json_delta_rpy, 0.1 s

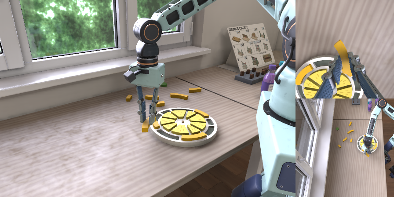R 419 -128 90, 0 0 -100, 100 -5 0, 19. Base. Camera 192 501 466, 31 -85 -42, -94 -34 0

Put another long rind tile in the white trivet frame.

{"arm": {"position": {"x": -3.1, "y": -0.5, "z": 0.2}, "rotation": {"roll": 0.0, "pitch": -0.1, "yaw": 4.5}, "grip": 0.10}}
